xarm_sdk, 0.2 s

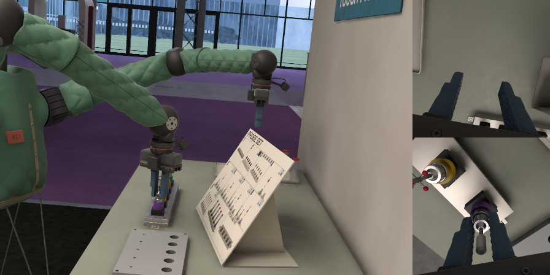R 713 -115 926, 1 1 -100, 99 -16 0, 20. L 873 329 1092, 0 0 -100, 30 -95 0, 46. Base. Camera 1301 -1466 1375, -32 93 -19, 94 34 8
right.set_servo_cartesian([712.9, -115.5, 925.6, 179.8, -0.4, 81.0])
right.set_gripper_position(151)
left.set_servo_cartesian([873.1, 328.8, 1092.2, 180.0, 0.1, 17.6])
left.set_gripper_position(354)
base.move(0.0, 0.0, 0.0)

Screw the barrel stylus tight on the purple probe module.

right.set_servo_cartesian([712.8, -115.1, 925.4, 179.9, -0.3, 81.2])
right.set_gripper_position(240)
left.set_servo_cartesian([873.2, 329.0, 1092.1, 180.0, 0.1, 17.6])
